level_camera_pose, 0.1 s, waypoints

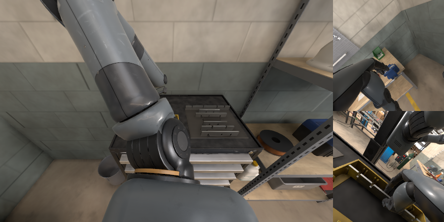R -73 408 375, 0 99 -11, 5 -11 -99, 11, tips 17 33 123, 25 61 125, 6 59 124, -13 41 59. L -443 99 -5, 0 100 0, 100 0 -9, 96, tips 17 13 122, 29 -106 123, 6 -107 125, -18 -107 121. Head -85 39. Camera 437, 0 63 78, 100 0 0
R482602344500599489505489401011t500500500i500500500m500500500r500500500 L389525249500600500600500491096t500500500i500500500m500500500r500500500 E500500

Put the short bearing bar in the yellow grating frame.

R482599344500599489505489401011m500501500r500499506 L389525249500600500600500493096 E501500
